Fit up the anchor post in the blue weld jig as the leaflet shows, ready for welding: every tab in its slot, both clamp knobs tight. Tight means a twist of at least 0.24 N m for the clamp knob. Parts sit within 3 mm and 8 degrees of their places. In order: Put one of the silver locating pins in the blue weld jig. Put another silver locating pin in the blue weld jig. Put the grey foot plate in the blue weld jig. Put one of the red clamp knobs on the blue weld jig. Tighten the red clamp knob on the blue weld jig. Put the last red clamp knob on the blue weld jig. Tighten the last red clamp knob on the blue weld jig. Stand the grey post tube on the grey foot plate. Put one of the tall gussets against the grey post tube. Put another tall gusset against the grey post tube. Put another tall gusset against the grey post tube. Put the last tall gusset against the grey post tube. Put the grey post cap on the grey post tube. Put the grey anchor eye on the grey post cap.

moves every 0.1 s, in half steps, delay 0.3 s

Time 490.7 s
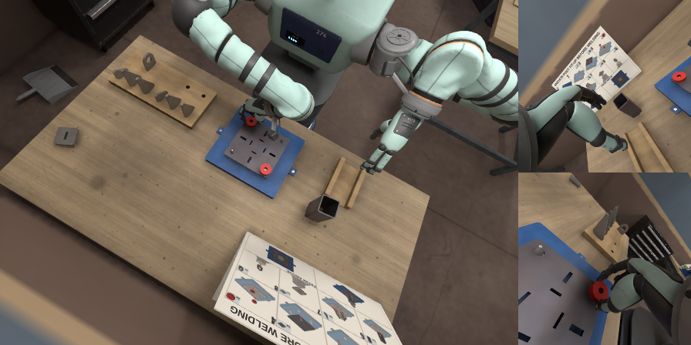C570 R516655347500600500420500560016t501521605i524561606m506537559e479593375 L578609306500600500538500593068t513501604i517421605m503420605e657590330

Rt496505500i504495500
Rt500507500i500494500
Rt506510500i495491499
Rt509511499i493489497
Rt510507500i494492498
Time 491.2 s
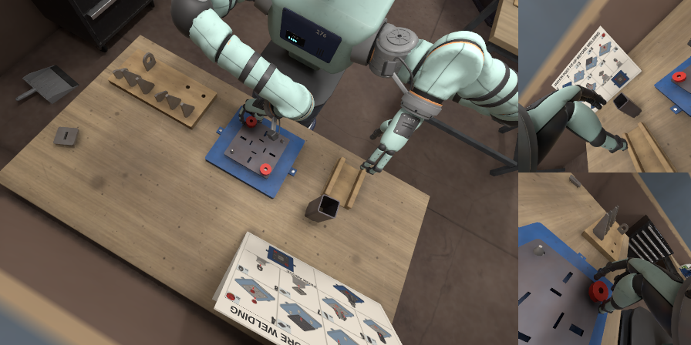C570 R516655347500600500420500560012t494523604i531558606m506537559e479593375 L578609306500600500538500593068t513501604i517421605m503420605e657590330

hold
hold
hold
hold
Ri495493498
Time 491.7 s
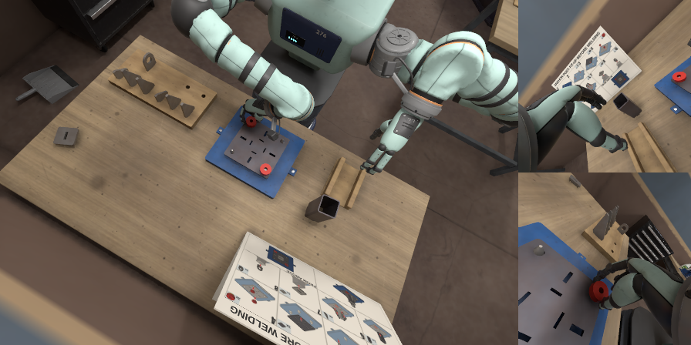C570 R516655347500600500420500560007t498526604i528555606m506537559e479593375 L578609306500600500538500593068t513501604i517421605m503420605e657590330

Rt508507500
hold
Rt508508499
Rt505510498i496491497
Rt501505499i499496499
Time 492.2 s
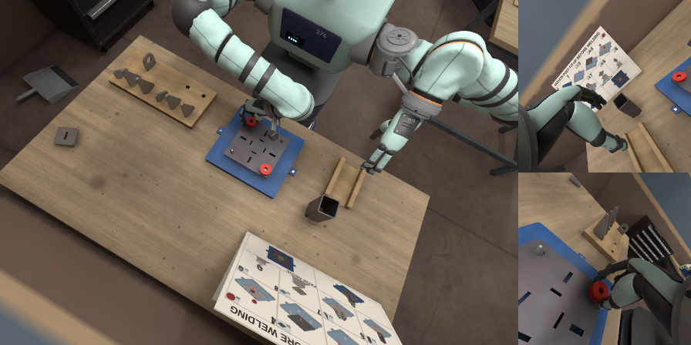C570 R516655347500600500420500560009t499525605i527556606m506537559e479593375 L578609306500600500538500593068t513501604i517421605m503420605e657590330

Rt496499500i503502500
Rt496498500i503503500
Rt500496500i499506500
Rt508493500i493507500
Rt514493500i487507500
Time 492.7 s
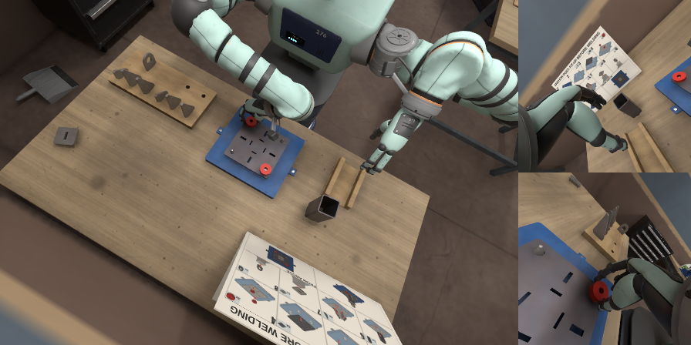C570 R516655347500600500420500560011t497524605i529557606m506537559e479593375 L578609306500600500538500593068t513501604i517421605m503420605e657590330

Rt514494499i486505500
Rt499500500i500499500
Rt503497500i497499500m500499503
Rt503497500i497499499
Ri496500500m500500503
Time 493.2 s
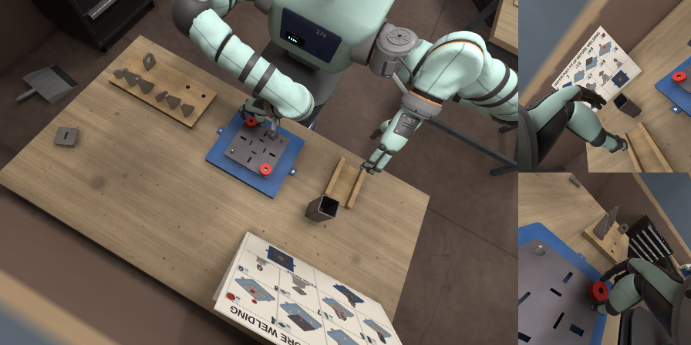C570 R516655347500600500420500560023t509516604i516566606m506537559e479593375 L578609306500600500538500593068t513501604i517421605m503420605e657590330

Rt503497500i498503500m500500504
Rt501491501i500511501m499503517
Rt501484501i502516501m498520535
Rt501482499i504520498m498539537
Rt500484497m499549525
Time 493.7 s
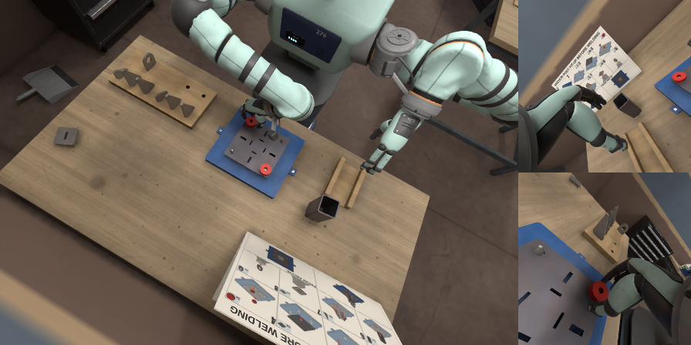C570 R516655347500600500420500560028t512512605i514569606m505536567e479593375 L578609306500600500538500593068t513501604i517421605m503420605e657590330

Ri502507498m500537510
Rm500536506
Rm500523501
Rt500499500m500506499
Rt500507502i500498501m500497500
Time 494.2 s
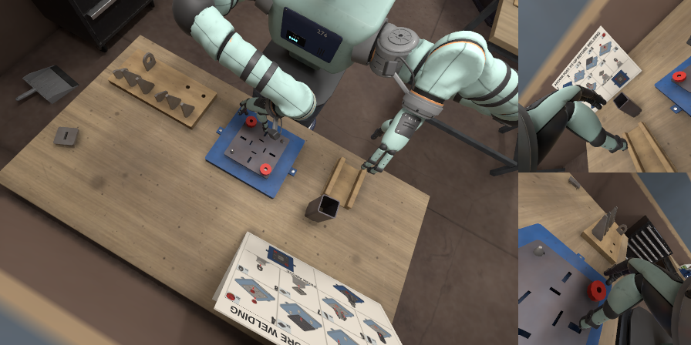C570 R516654347500600500420500560081t513491603i517587605m504585606e479593375 L578609306500600500538500593068t513501604i517421605m503420605e657590330

R502496504t500514502i500492501m500490500
R500498502t500516501i500488501m500487500e504494500
R498500500t500512500i500488500m500488500e506492500
Rt500509500i501490500m500488500e506492500
R498498502t500511500i501489500m500488500
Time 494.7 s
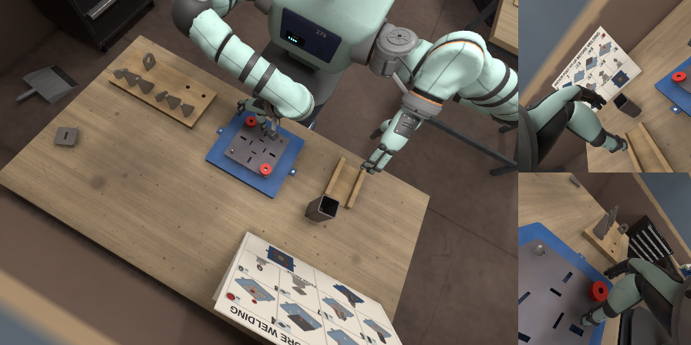C570 R516655347500600500420500560068t513502605i517581606m504583605e479593375 L578609306500600500538500593068t513501604i517421605m503420605e657590330

Rt500513500i500489500m500488500
Rt500512500i500489500m500488500
Rt500510500i500488500m500488500
Rt500503500m500488500
Rt501504499i500496499m500498499
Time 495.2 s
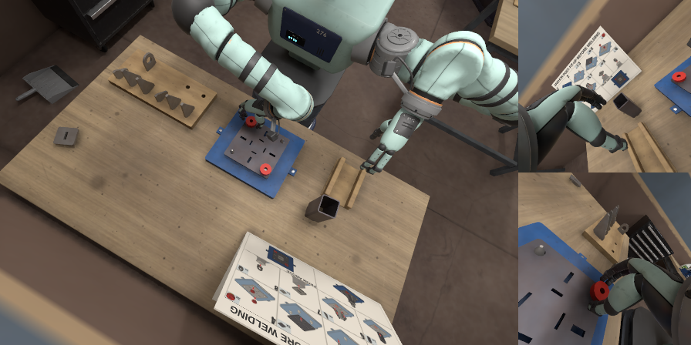C570 R516655347500600500420500560033t512518605i518564606m504565605e480592375 L578609306500600500538500593068t513501604i517421605m503420605e657590331

Rt502519494i499488496m500495497
Rt503532487i499481493m500492496
Rt504535484i499477492m500489496
Rt504535484i499476491m501487495
hold
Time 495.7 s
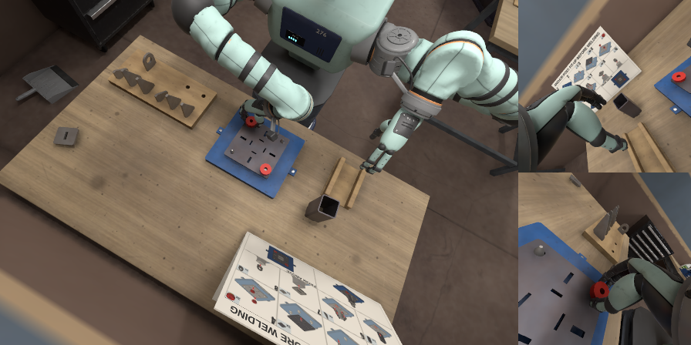C570 R515655347500600500420500560026t513521604i518560605m503561605e480592375 L578609306500600500538500593068t513501604i517421605m503420605e657590331

hold
hold
hold
hold
R498496504
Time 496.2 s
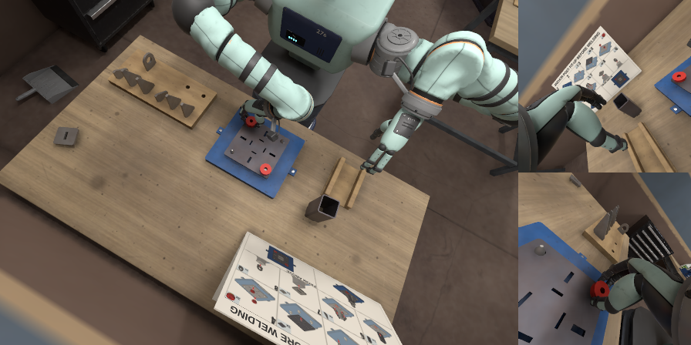C570 R516655347500600500420500560025t512522604i520559605m504560605e480592375 L578609306500600500538500593068t513501604i517421605m503420605e657590331

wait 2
R496496504500504500500
R496496504500508500500
R498496504500512500500
R498496504500514500500t506535484m500487496
R498496504500516500500
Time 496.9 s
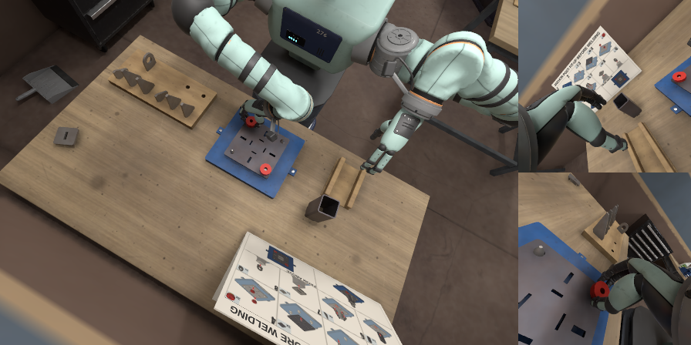C570 R515655347500600500422500562025t512522605i520558605m504560605e480592375 L578609306500600500538500593068t513501604i517421605m503420605e657590330

R498496506500518500500
R498496506500518500500t508535483
R498496504500518500500
R498496504500516500500
R498496504500516500500
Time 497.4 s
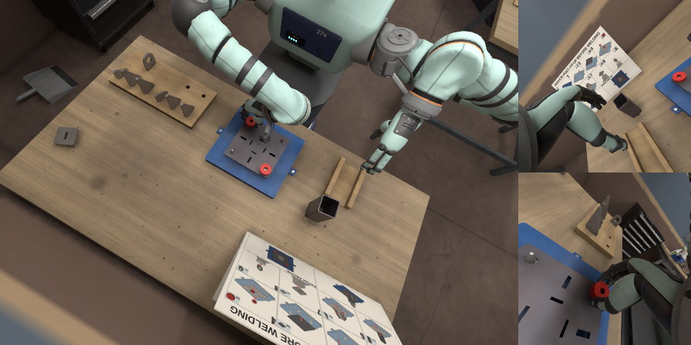C570 R515655347500600500432500573025t511522605i521558605m504560605e479594375 L578609306500600500538500593068t513501604i517421605m503420605e657590331

R498496504500518500500e498502500
R496496504500518500500
R496496504500518500500t508535483i496477491
R498496504500518500500
R498496506500518500500
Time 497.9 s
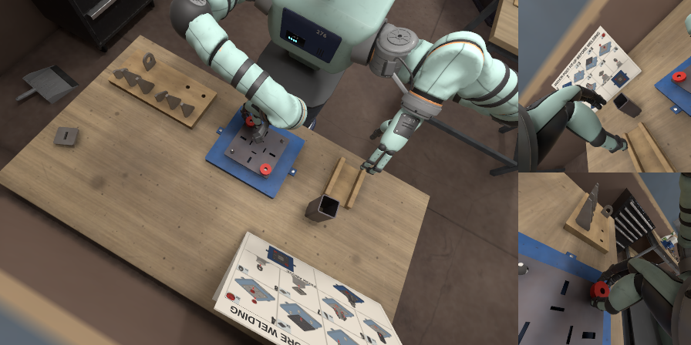C570 R515655347500600500444500583025t512521604i521558605m504560605e478596375 L578609306500600500538500593068t513501604i517421605m503420605e657590330

R498496504500516500500
R498496504500516500500
R498496504500518500500
R498496502500518500500t502535484i501477492m501489496
R498496502500518500500
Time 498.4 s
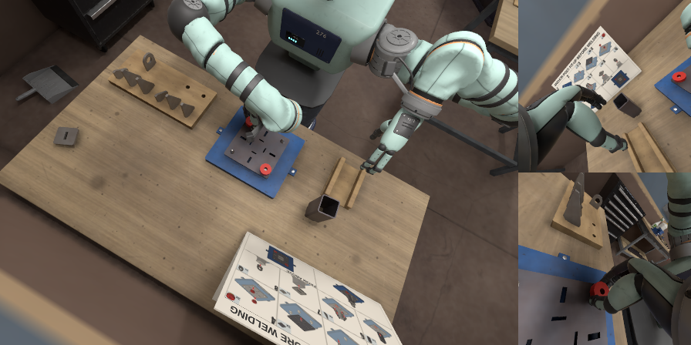C570 R515655347500600500458500591025t517521605i516559605m503559605e476598375 L578609306500600500538500593068t513501604i517421605m503420605e657590330

R498496504498518500500
R498496504498516500500t501535484
R498496504500516500500
R498496504500518500500
R498496504500518500500
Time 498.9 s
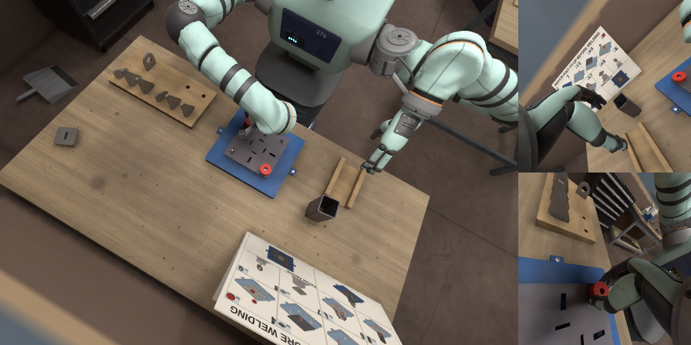C570 R515655347500600499473501596025t516521604i517559605m504559605e474602376 L578609306500600500538500593068t513501604i517421605m503420605e657590330

R498496504500516500500
R498496504500516500500
R498496504500518500500
R498496504500518498500
R498496504500516498500t502534484
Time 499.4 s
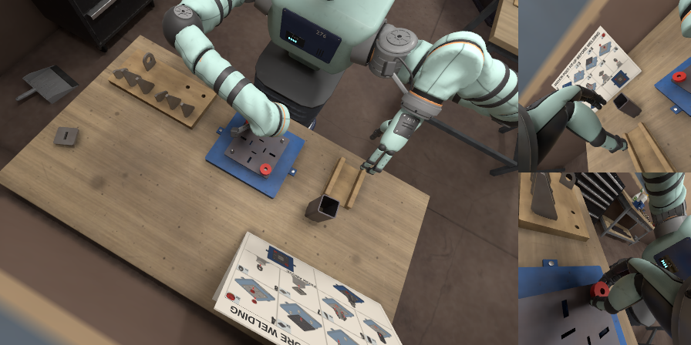C570 R515655347500600499489500599025t514522604i518559605m504560605e471605376 L578609306500600500538500593068t513501604i517421605m503420605e657590330

R500496506500516500500
R500496506500518500500
R500496504500518500500
R500496504500516500500
R500496504498516500500
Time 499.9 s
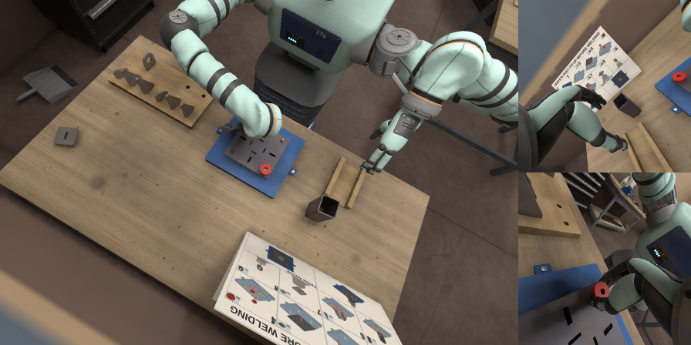C570 R515655347500600500506500600026t511521604i518558605m504560605e469609377 L577609306500600500538500593068t513501604i517421605m503420605e657590330

R500496504498516500500
R500496504500516500500t507535484m501487495
R500496504500518500500
R500496504500518500500
R500496506500516500500
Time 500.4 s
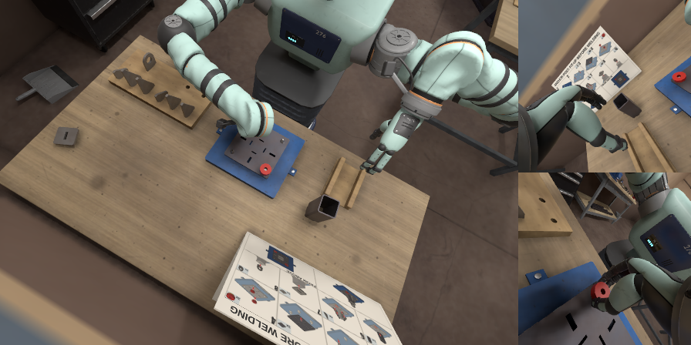C570 R515655347500600500522501598025t510521604i518558605m504560605e466614379 L577609306500600500538500593068t513501604i517421605m503420605e657590330

R500496506500516500500
R500496504498516500500
R500496504498516498500
R498496504500518498500
R500496504500518500500
